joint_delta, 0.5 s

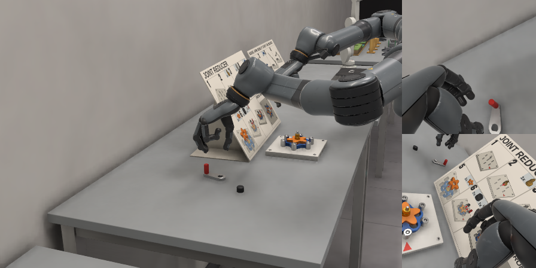R joints 53 82 -58 139 67 -50 33, 476 -105 946, -2 3 -100, 72 70 0, 27, tips 17 17 124, 26 76 125, 6 44 75, -13 40 67. L joints 31 81 -41 126 42 -77 81, 556 312 918, 0 0 -100, -91 -42 0, 39, tips 17 -19 124, 26 -74 125, 6 -74 125, -13 -40 66. Torso joints 607. Camera 48 1517 1373, 39 -87 -31, -91 -40 -3

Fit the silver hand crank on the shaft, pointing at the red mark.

R462672556476598553488499t500500500i500501500m500500500r500500499 L486481478451497646344492t500496500i500504500m500503500r500500499
